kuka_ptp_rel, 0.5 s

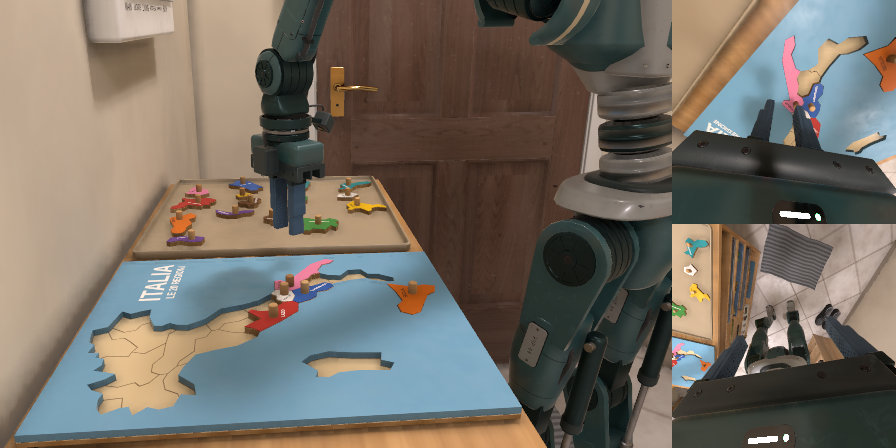R joints 96 34 -61 118 -69 115 -90, 332 -120 386, 0 0 -100, 0 -100 0, 110. L joints 13 121 -71 116 -74 31 87, 179 543 99, 0 0 -100, -100 -8 0, 27. Torso joints 497. Base. Camera -531 973 375, 77 -55 -32, -59 -81 0

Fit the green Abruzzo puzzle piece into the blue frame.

R: PTP_REL {A1 -0.05, A2 0.01, A3 -0.03, A4 -0.01, A5 -0.06, A6 -0.02, A7 -0.04}
L: PTP_REL {A1 -5.28, A2 -10.00, A3 21.11, A4 0.89, A5 -11.73, A6 14.32, A7 7.95}
